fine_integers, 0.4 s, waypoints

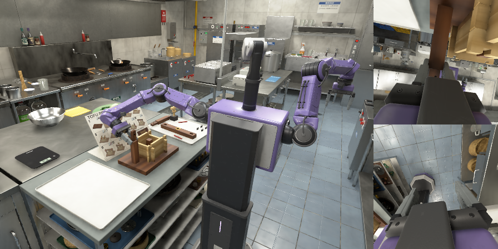R 528 -363 378, 0 0 -100, 0 -100 0, 94. L -130 575 175, 0 -87 -50, 100 0 0, 35. Base. Camera -963 -268 805, 78 46 -42, 52 -86 2
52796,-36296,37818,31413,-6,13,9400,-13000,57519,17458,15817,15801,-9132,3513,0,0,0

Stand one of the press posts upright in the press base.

52827,-36320,37795,31415,-6,10,9400,-13003,57536,16800,15816,15752,-9053,146,10,-1,0
